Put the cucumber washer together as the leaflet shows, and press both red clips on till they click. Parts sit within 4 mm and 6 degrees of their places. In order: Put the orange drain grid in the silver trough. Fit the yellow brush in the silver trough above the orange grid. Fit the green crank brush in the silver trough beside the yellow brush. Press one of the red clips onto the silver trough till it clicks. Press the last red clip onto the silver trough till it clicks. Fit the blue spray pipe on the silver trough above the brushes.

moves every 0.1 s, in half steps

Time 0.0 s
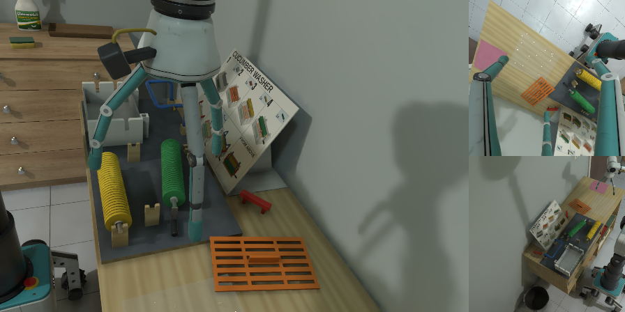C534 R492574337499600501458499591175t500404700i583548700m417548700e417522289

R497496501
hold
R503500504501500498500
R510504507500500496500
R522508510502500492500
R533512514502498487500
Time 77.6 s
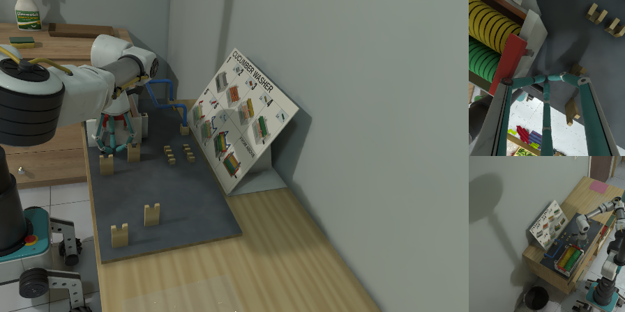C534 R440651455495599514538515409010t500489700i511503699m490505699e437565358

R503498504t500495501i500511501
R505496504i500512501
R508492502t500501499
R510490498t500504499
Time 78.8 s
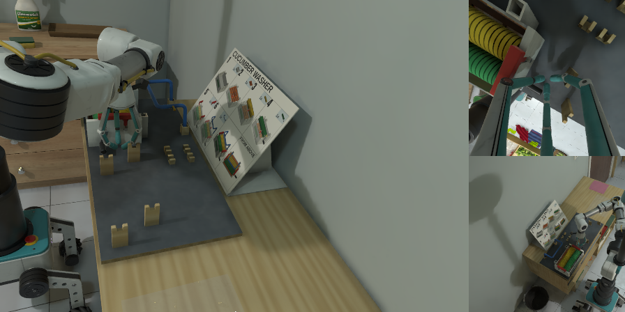C534 R443648456496599512538513408011t500489700i511507700m490505699e439564360

R495492497e495490493
R489482490
R478474481500502500500t500496500i503501499m497502500
R466476473t500491500i507504499m492505500
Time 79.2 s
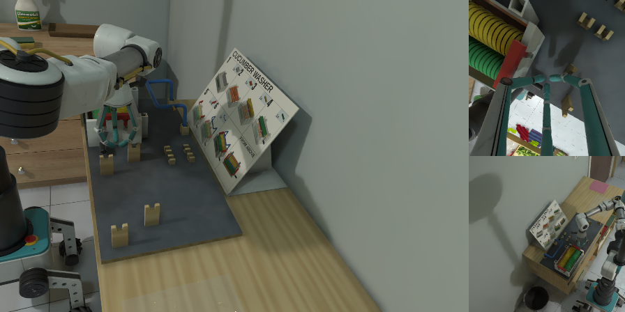C534 R441645454496599512537513408014t500486700i512507699m489506699e437562358

R456482468
R449492467
R448500470
R450510474
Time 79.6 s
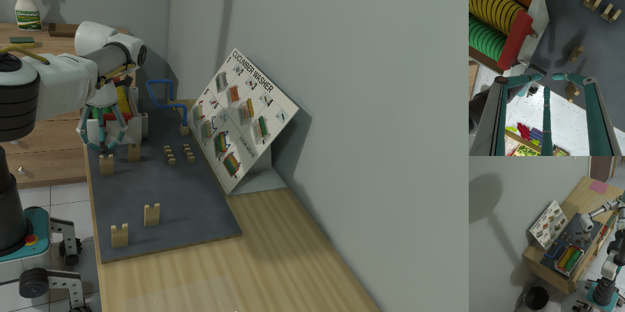C534 R433644448496599512537513408028t500480700i517510699m482510699e432560352

R459522480
R470534488
R482540496
R496532503
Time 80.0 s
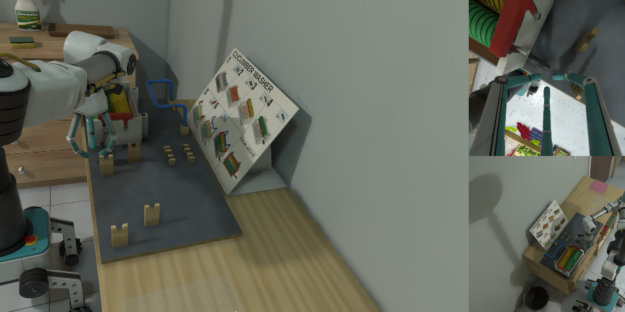C534 R429650446496599512537513408028t500480700i517510699m482510699e430561350

R507522508
R513510511
R513504511
R514500509
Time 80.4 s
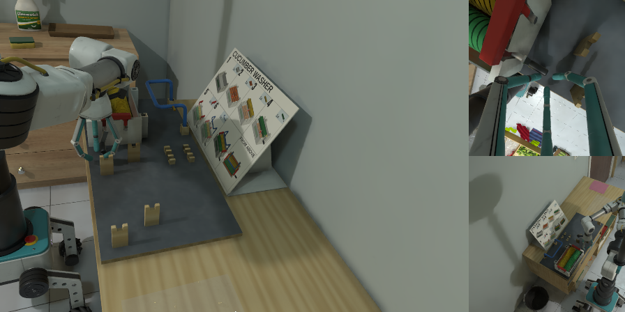C534 R431652447495599512537513408028t500480700i517510699m482510699e431563352

R514498509
hold
R503498504
hold
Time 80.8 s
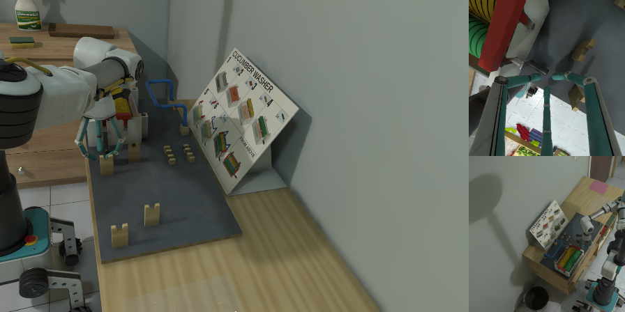C534 R433652448495599512537513408028t500480700i517510699m482510699e432563353

hold
hold
R492494494
R484488488
R483466485500502500500
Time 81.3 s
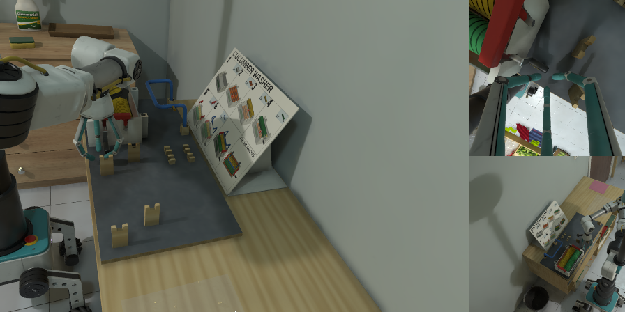C534 R432652447496599512537513408028t500480700i517510699m482510699e431563352

R486442491t500497500i503501500m498501500
R495416506498502499500t500494500i506503500m495503500
R500400522494502499500e523474517
R508390544490502497500e553474552
